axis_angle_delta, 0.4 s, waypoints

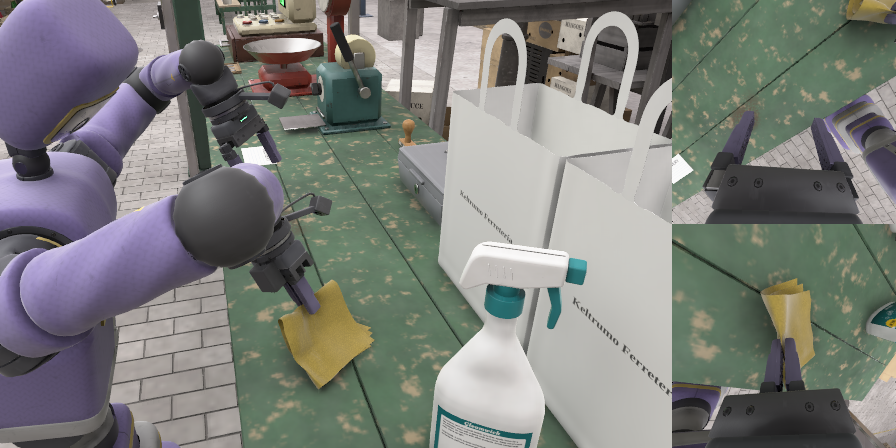R 359 -52 62, 40 -20 -89, 56 -72 41, 3. L 332 167 175, 38 -12 -92, -67 -72 -18, 66. Camera 266 -626 509, 20 85 -49, 97 -24 -2

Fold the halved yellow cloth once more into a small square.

right position: -2.0 2.7 -2.2; rotation: -0.81 -0.58 0.00 14.0; gripper: 0.1
left position: 0.1 0.0 0.0
